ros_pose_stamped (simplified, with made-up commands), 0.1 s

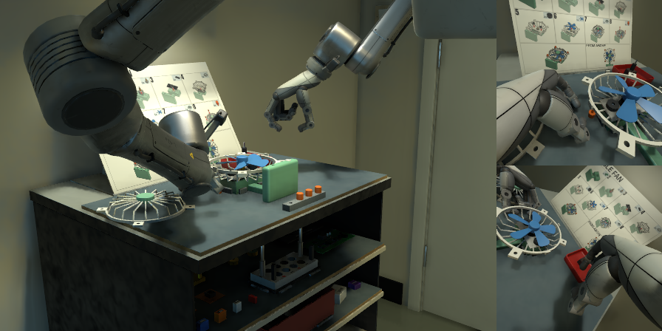R 647 -195 113, 0 1 -100, 79 61 1, 22, tips 15 24 122, 17 78 123, 7 47 80, -11 44 71. L 628 63 27, 5 -64 -76, -100 -9 0, 10, tips 17 -32 122, 18 -70 123, 7 -47 80, -11 -43 71. Camera -245 675 346, 75 -62 -25, -64 -77 -2
right_pose: {position: {x: 0.6474, y: -0.1952, z: 0.1129}, orientation: {x: 0.441, y: 0.898, z: 0.003, w: 0.000}}
right_gripper: {position: 0.0224}
right_thumb: {thumb_x: 0.0153, thumb_y: 0.0237, thumb_z: 0.1218}
right_index: {index_x: 0.0170, index_y: 0.0778, index_z: 0.1232}
right_middle: {middle_x: 0.0069, middle_y: 0.0468, middle_z: 0.0797}
right_ring: {ring_x: -0.0106, ring_y: 0.0437, ring_z: 0.0712}
left_pose: {position: {x: 0.6283, y: 0.0627, z: 0.0269}, orientation: {x: 0.693, y: -0.635, z: 0.252, w: 0.232}}
left_gripper: {position: 0.0101}
left_thumb: {thumb_x: 0.0166, thumb_y: -0.0318, thumb_z: 0.1217}
left_index: {index_x: 0.0180, index_y: -0.0697, index_z: 0.1235}
left_middle: {middle_x: 0.0066, middle_y: -0.0465, middle_z: 0.0799}
left_ring: {ring_x: -0.0106, ring_y: -0.0429, ring_z: 0.0710}

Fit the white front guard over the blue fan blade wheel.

right_pose: {position: {x: 0.6473, y: -0.1951, z: 0.1130}, orientation: {x: 0.441, y: 0.898, z: 0.003, w: 0.000}}
right_gripper: {position: 0.0226}
right_thumb: {thumb_x: 0.0155, thumb_y: 0.0236, thumb_z: 0.1219}
right_index: {index_x: 0.0170, index_y: 0.0779, index_z: 0.1232}
right_middle: {middle_x: 0.0069, middle_y: 0.0469, middle_z: 0.0794}
right_ring: {ring_x: -0.0106, ring_y: 0.0437, ring_z: 0.0713}
left_pose: {position: {x: 0.6285, y: 0.0610, z: 0.0251}, orientation: {x: 0.693, y: -0.634, z: 0.253, w: 0.232}}
left_gripper: {position: 0.0114}
left_thumb: {thumb_x: 0.0163, thumb_y: -0.0308, thumb_z: 0.1220}
left_index: {index_x: 0.0177, index_y: -0.0701, index_z: 0.1236}
left_middle: {middle_x: 0.0065, middle_y: -0.0468, middle_z: 0.0808}
left_ring: {ring_x: -0.0106, ring_y: -0.0428, ring_z: 0.0714}
